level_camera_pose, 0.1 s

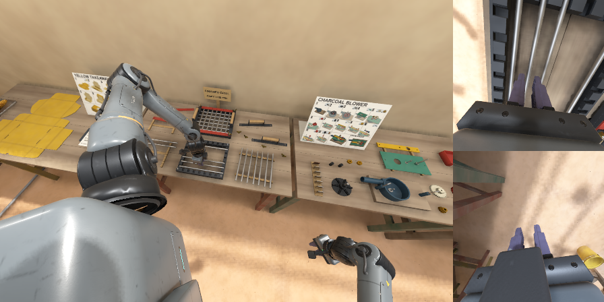R 414 835 -39, 0 100 0, 37 -1 -93, 24. L -154 838 403, -1 100 1, 18 -1 98, 18. Base. Head 68 60. Camera 1709, 0 87 50, 100 0 0
R604709240500600500537499407024 L461709351499600501518499598018 B500500500 E500500

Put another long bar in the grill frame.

L458703352499600501518499598018
